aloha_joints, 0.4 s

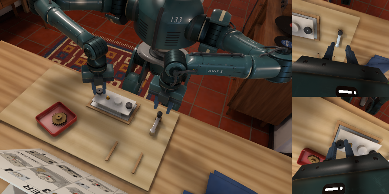R joints 103 38 -101 114 -81 84 -140, 400 -120 72, 0 0 -100, -57 82 0, 25. L joints 115 40 -104 112 108 -86 69, 406 141 131, 0 0 -100, 0 100 0, 35. Torso joints 360. Base. Camera 875 207 737, -62 -17 -77, -39 91 11
[2.002, 0.698, -1.808, 1.948, 1.891, -1.496, 1.200, 0.32, 1.803, 0.657, -1.755, 1.984, -1.420, 1.458, -2.442, 0.22, 0.360, 0.000, 0.000, 0.000]

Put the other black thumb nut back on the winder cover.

[2.002, 0.699, -1.808, 1.948, 1.891, -1.496, 1.199, 0.32, 1.796, 0.651, -1.759, 1.981, -1.426, 1.453, -2.439, 0.00, 0.360, 0.000, 0.000, 0.000]
